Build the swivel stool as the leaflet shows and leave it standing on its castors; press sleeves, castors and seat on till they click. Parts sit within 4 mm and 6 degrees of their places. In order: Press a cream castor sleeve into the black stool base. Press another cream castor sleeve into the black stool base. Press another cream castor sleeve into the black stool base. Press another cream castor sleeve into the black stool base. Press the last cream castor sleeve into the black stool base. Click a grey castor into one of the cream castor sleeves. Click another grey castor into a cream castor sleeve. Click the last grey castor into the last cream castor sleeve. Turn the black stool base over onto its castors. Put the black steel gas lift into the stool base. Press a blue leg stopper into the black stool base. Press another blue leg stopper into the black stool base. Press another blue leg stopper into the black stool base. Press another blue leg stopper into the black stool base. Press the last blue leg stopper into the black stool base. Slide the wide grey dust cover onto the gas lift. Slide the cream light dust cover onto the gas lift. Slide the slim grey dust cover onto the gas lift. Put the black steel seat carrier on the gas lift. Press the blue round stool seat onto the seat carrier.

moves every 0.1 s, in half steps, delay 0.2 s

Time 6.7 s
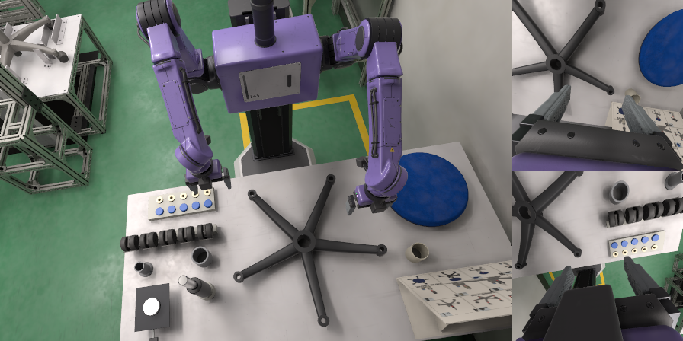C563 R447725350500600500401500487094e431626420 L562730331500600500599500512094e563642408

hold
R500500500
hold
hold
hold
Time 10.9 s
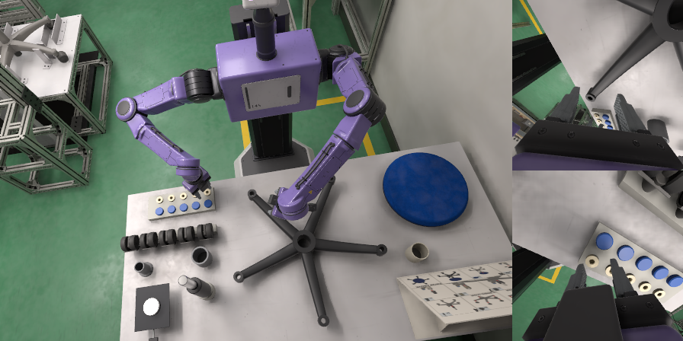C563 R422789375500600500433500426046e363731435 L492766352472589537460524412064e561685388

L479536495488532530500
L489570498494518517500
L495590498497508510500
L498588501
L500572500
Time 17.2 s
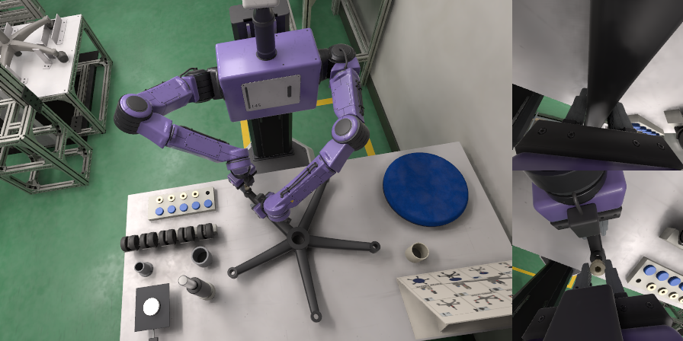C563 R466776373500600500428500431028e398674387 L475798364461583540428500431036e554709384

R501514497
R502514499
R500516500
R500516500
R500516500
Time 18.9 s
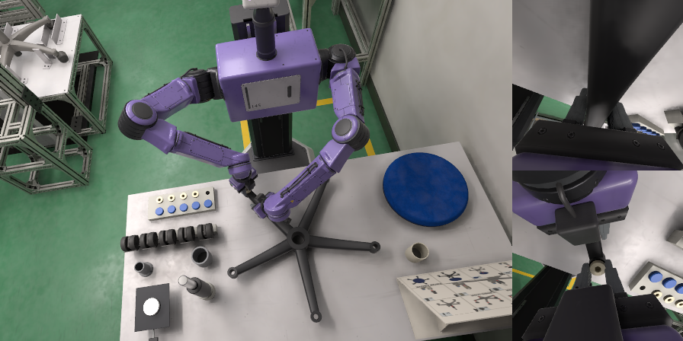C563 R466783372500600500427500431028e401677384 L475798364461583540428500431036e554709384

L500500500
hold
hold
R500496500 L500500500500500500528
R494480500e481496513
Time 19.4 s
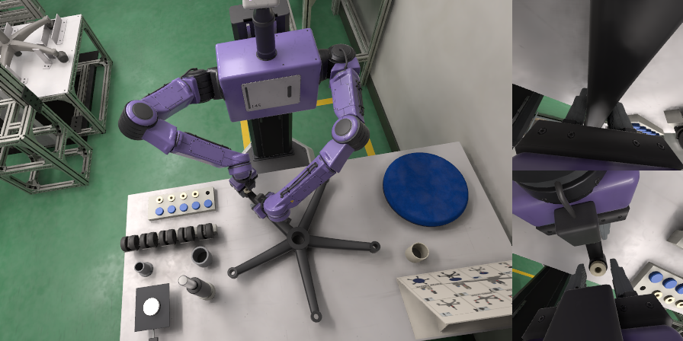C563 R466783372500600500427500431046e401677384 L475798364461583540428500431036e554709384

R479464501500498500500e465490528 L502496499
R443472502e432500546 L510482492
R404492505500496500500e404518563 L519460482
R377516507500496500500e382540580 L531438469500502500500
R365526509500496500500e378558596 L540422464500506500500
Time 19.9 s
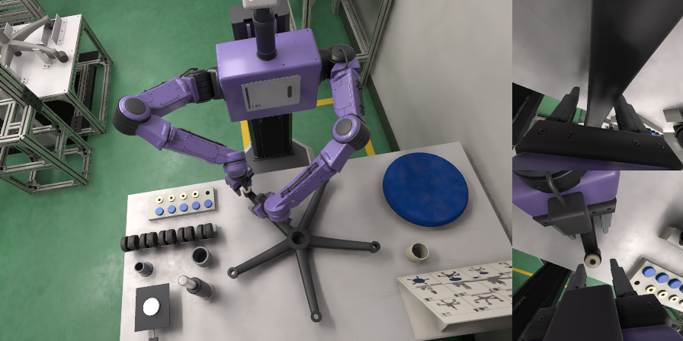C563 R461779372500600500428500431046e396676388 L475796363461583540428500431064e555709384

R369530510501496502500e385570604 L556418473500522500500
R376528510501496502500 L569418485500538500500
R392524508 L577432500500550500500
R407522509501496502500e439574599 L573448507502554499500
R418524509501496502500e474508567 L570462510502554499500
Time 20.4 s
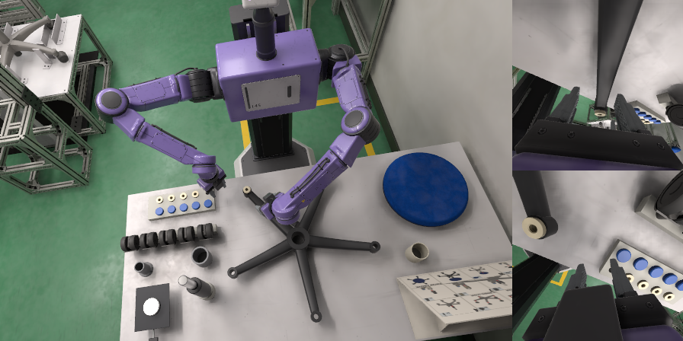C563 R435784373501600500430501429046e372688407 L486781358467583544420500440064e560701384

R414524508e517416528 L570476510502550499500
R410520505501496502500e543366506 L576484510502550499500
R419514504499498503500e548378497 L588492512502552499500
R439508501e537422497 L592498513500554500500
L588500512500552500500
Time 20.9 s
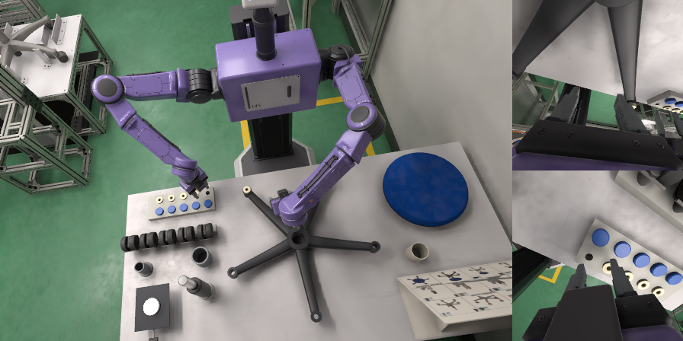C563 R417789375501600501432501427046e367686420 L500774360485583554404500473064e564698385

R483502500 L583504512500550500500
L587514511502554499500e527506505
L591526511502560499500e527514503
L589538510501564497500e527524503
L577542508499562498500e522522502
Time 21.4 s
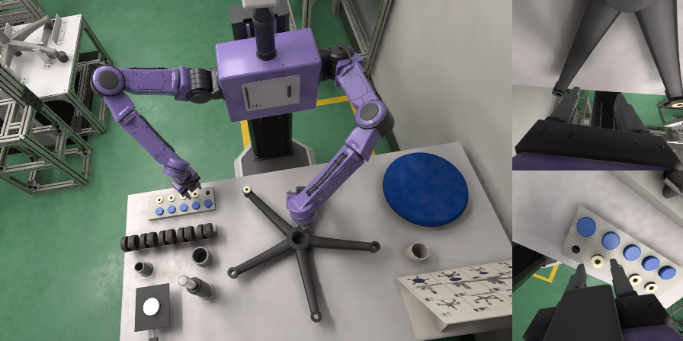C563 R411790375500600500432500427046e372676420 L518775362505583556400500510064e570697386

L562538505499550498500e515520501
L542528504500536500500
L524516502500520500500
hold
hold
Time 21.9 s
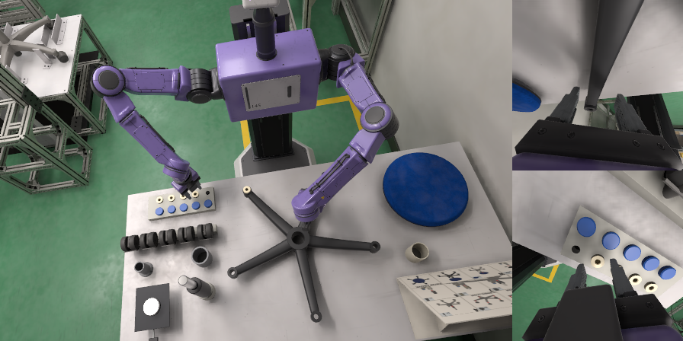C563 R411790375500600500432500427046e372676420 L532782364525583550411500545064e574701387

hold
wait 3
R500514500e506500483 L503512509500500500494
R500530500e512500468 L509526520500498500500
R500540500e515504458 L516544532
R503536501e512506464 L520554537
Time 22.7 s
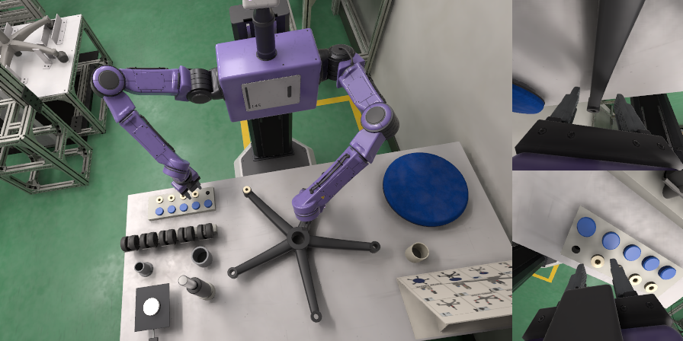C563 R411790375500600500432500426046e372676420 L533783364526583549412500547058e575701387

R502524499 L521556539500498500500
R501512502 L518552536
L513544529
L510534522
L507522514
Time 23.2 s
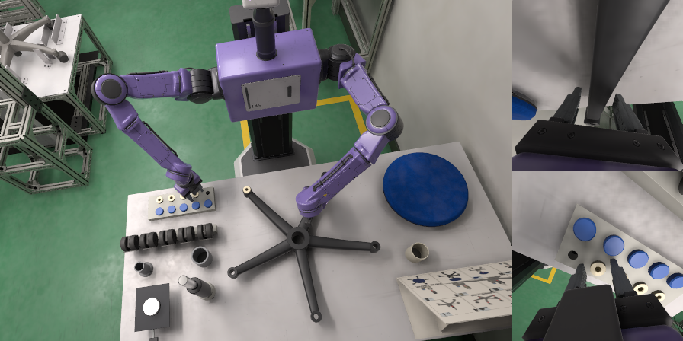C563 R412796375500600500432500426046e374677413 L537793371526583550411500545058e580706388

L505510507
hold
hold
R500500500500500500460 L500500500500500500460
R500500500500500500460 L500500500500500500460
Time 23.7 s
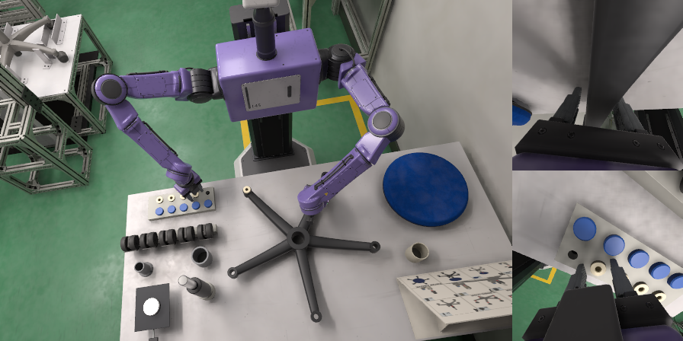C563 R411796375500600500432500426046e374677413 L538798374525583550411500545058e581708389

R500500500500500500460 L500500500500500500460
R500500500500500500490 L500500500500500500490
R500498500500500500490 L500500500500500500490
R500498500500500500490 L500500500500500500490
hold
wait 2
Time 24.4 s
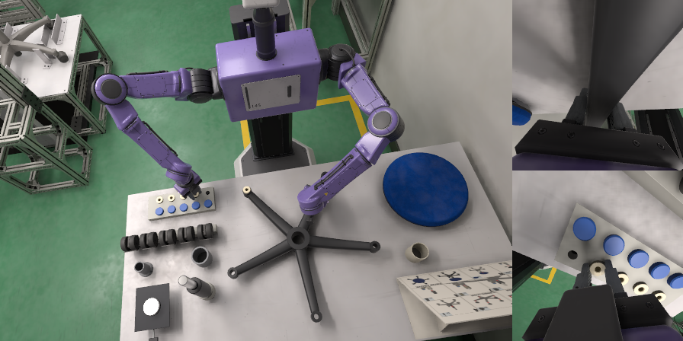C563 R411796375500600500432500426028e374677413 L538798374526583550411500545036e581708389

hold
R500480500e515474501 L476500509500486500500
R502458499e532448505 L449500519500470500500
R510436498e550422509 L416500527500454500500
R521426499e564414511 L395500528500444500500
R546418498e568416511 L382500522500438500500
R571416495e562432511 L375500514500436500500
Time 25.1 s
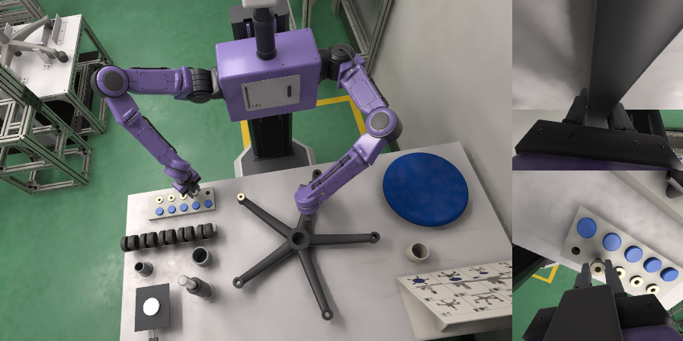C563 R412789375500600499432500427028e378670414 L529798377517583554404500529036e580708388

R599430496502502499500e559452493 L373500502500438500500
R618452495e559468470 L373500491500438500500
R628474494502504499500e561484446 L377500477498438501500
R634488493502504499500e569492432 L379500466498438501500
R636496493499506498500e580494428 L386500457498438501500
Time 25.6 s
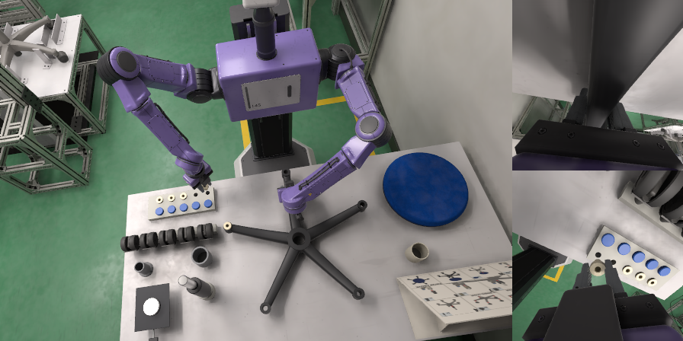C563 R429775374499600500432499427028e391656414 L504798378491583555402501483036e572710386

R636498493499506498500e590494433 L393500452499442503500
R630500495499506496500 L410500452499450503500
R620502496 L425500453501458502500
R593508498500504496500 L442500459498466501500
R563514498 L455500465498474501500
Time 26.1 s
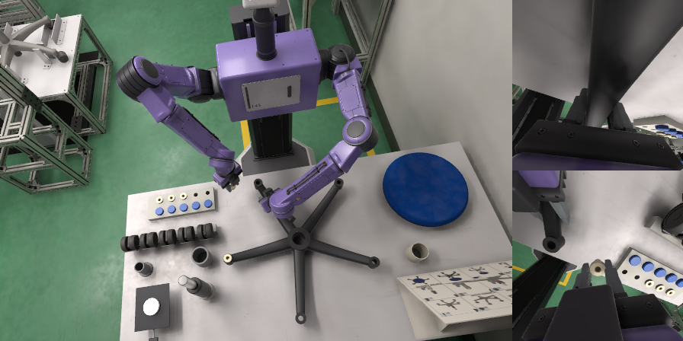C563 R456774373499600500429499430028e409654401 L482798369468583546418501443036e563713384

R533514498 L470500477498484501500
hold
hold
hold
hold
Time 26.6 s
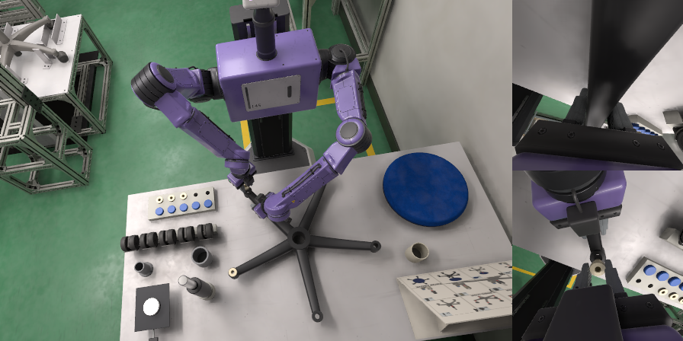C563 R466776373500600500428500431028e420654395 L475798364461583540429501430036e558714384

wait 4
R499502498
R501506497
R500512496
R500514496
R501514497
R499514498
